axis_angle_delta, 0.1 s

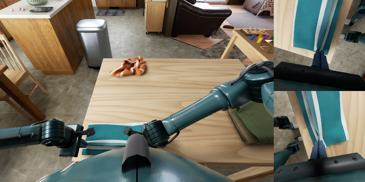R 316 -31 850, 19 14 -97, 98 -1 19, 3. L 315 231 848, 18 -9 -98, -98 0 -18, 2. Base. Head 0 48. Camera 108 0 1426, 67 0 -74, 0 -100 0

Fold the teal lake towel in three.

right position: -1.0 0.0 -0.9; rotation: 0.28 -0.96 0.01 0.8; gripper: 0.0
left position: -0.9 0.0 -0.8; rotation: -0.02 -1.00 -0.04 1.0; gripper: 0.0
head: 0.1 0.0
